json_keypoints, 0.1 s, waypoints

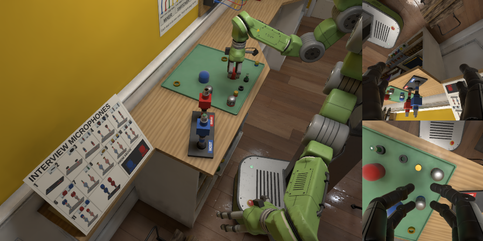R 381 -173 161, 0 1 -100, -8 100 1, 27, tips 19 -21 147, 18 21 147, -18 21 146, -18 -21 147. L 304 503 181, 26 -43 -87, 85 52 0, 126, tips 18 74 147, 18 -74 147, -18 -74 147, -18 74 147. Base. Camera 435 830 946, 12 -64 -76, -98 -20 0
{"right": {"points": [380.4, -174.4, 281.3, 382.6, -196.7, 161.1, 378.6, -150.3, 161.5], "thumb": [18.8, -21.2, 146.7], "index": [18.4, 21.4, 146.6], "middle": [-18.4, 21.1, 146.5], "ring": [-18.4, -21.5, 146.6]}, "left": {"points": [272.1, 553.9, 285.0, 366.0, 541.0, 181.3, 241.6, 464.4, 181.0], "thumb": [18.4, 74.0, 146.6], "index": [18.4, -74.1, 146.5], "middle": [-18.4, -74.1, 146.5], "ring": [-18.4, 74.1, 146.5]}, "base": [0.0, 0.0, 0.000]}

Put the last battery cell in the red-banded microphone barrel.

{"right": {"points": [354.4, -232.5, 244.3, 356.5, -256.1, 124.4, 352.3, -209.7, 124.3], "index": [18.4, 21.5, 146.5], "middle": [-18.4, 21.4, 146.6], "ring": [-18.4, -21.1, 146.9]}, "left": {"points": [272.4, 554.4, 284.7, 366.8, 540.6, 181.5, 241.4, 465.6, 180.4]}, "base": [0.5, 0.4, 0.000]}
